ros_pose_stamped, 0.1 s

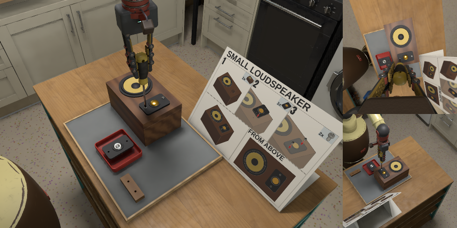R 559 -134 296, -1 0 -100, 91 -42 -1, 30. Camera 120 -608 803, 52 43 -74, 64 -77 0
pose: {position: {x: 0.5589, y: -0.1340, z: 0.2964}, orientation: {x: -0.844, y: -0.537, z: 0.002, w: 0.002}}
gripper: {position: 0.0302}

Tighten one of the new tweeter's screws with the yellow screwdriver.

pose: {position: {x: 0.5595, y: -0.1344, z: 0.2934}, orientation: {x: -0.902, y: -0.431, z: -0.002, w: 0.003}}
gripper: {position: 0.0213}
